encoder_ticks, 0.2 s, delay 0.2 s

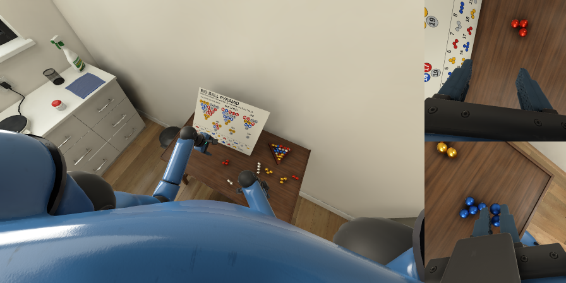R joints -28 -20 108 -31 -107 88, 269 -241 76, -6 -58 -81, -90 -33 30, 17. L joints -8 -1 101 23 -84 82, 472 72 119, 21 -42 -88, -92 22 -32, 68. Torso joints 796. Base. Head 9 62. Camera 93 10 903, 47 7 -88, 15 -99 0
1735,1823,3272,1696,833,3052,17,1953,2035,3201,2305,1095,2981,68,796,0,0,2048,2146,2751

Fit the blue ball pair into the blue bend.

1842,1904,3255,1678,879,2556,0,1953,2035,3201,2305,1095,2981,68,796,0,0,2048,2146,2751
